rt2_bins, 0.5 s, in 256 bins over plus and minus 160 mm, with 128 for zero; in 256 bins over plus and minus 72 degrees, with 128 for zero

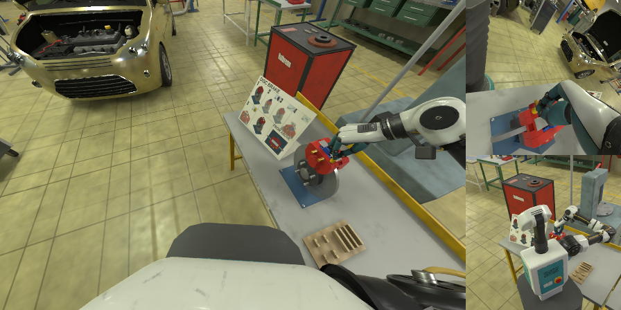R 385 -327 1058, 0 1 -100, 37 93 1, 0, tips 15 44 124, 23 49 124, 6 50 125, -10 40 60, -21 39 55. Base. Camera 69 1 1478, 58 3 -81, 5 -100 0

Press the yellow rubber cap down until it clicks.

0 129 128 137 128 128 128 255 128 128 128 128 128 128 128 128 128 128 129 126 127 130 125 128 128 128
